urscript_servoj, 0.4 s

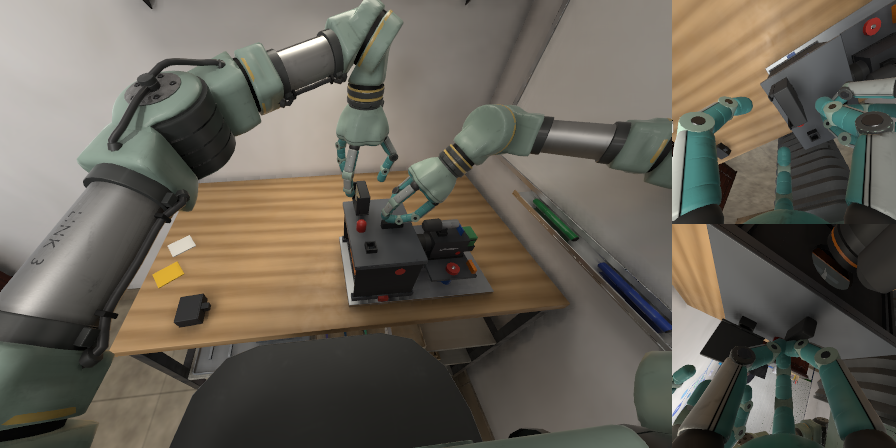R joints 108 54 -111 105 -67 63 18, 477 -163 972, 0 64 -77, -100 0 0, 0, tips 0 -4 146, 3 5 145, -7 3 146. L joints 104 -8 -85 57 -124 125 -68, 529 -101 1038, 0 0 -100, 1 -100 0, 80, tips 0 48 147, 42 -24 146, -42 -24 146. Torso joints 305. Base. Head -6 46. Camera 105 -10 1341, 69 -7 -72, -10 -100 0
servoj([1.8911, 0.9490, -1.9411, 1.8362, -1.1679, 1.1037, 0.3164]) # right
rq_move(255) # right
set_thumb([0.000, -0.004, 0.146]) # right
set_index([0.003, 0.005, 0.145]) # right
set_middle([-0.007, 0.003, 0.146]) # right
servoj([1.8200, -0.1344, -1.4768, 0.9879, -2.1615, 2.1800, -1.1794]) # left
rq_move(111) # left
set_thumb([0.000, 0.048, 0.147]) # left
set_index([0.042, -0.024, 0.146]) # left
set_middle([-0.042, -0.024, 0.146]) # left
set_torso([0.305])
set_base([0.000, 0.000, 0.0000])
set_head([-0.0996, 0.7983])

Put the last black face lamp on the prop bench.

servoj([1.8779, 0.9473, -1.9461, 1.8379, -1.1706, 1.0928, 0.3162]) # right
rq_move(156) # right
set_thumb([0.000, 0.031, 0.116]) # right
set_index([-0.033, -0.019, 0.102]) # right
set_middle([0.033, -0.019, 0.102]) # right
servoj([1.8152, -0.1326, -1.4763, 0.9929, -2.1625, 2.1750, -1.1742]) # left
set_base([0.000, 0.000, 0.0005])
